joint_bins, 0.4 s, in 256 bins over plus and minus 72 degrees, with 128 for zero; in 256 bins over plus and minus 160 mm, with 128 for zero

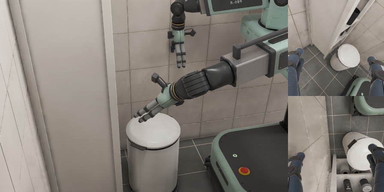R joints 33 74 6 0 -74 -123, 393 -396 609, 0 0 -100, 0 100 0, 126, tips 0 -75 146, 12 74 147, -12 74 147. L joints 12 83 92 50 -75 25, 626 113 742, 33 -68 -65, -73 -62 28, 126, tips 0 75 145, 12 -74 147, -12 -74 147. Torso joints 458. Camera 854 1082 1448, -16 -81 -57, -98 21 -1

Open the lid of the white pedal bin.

128 129 127 128 127 128 255 128 128 128 128 128 128 128 128 128 128 129 128 128 127 129 255 128 128 128 128 128 128 128 128 128 116
